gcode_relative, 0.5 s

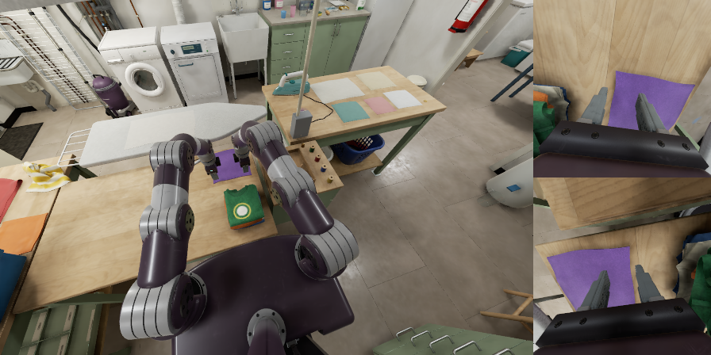R 598 -76 881, 12 0 -99, -99 0 -12, 46. L 598 82 884, 12 0 -99, 99 0 12, 51. Base. Camera 12 -21 1642, 53 -16 -83, -29 -96 0

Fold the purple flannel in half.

T1 G91 G1 X0.6 Y-2.5 Z-14.6 A0.3 B1.1 C0.0 S41.6
T2 G91 G1 X0.9 Y2.1 Z-14.5 A-0.3 B1.0 C0.0 S45.7
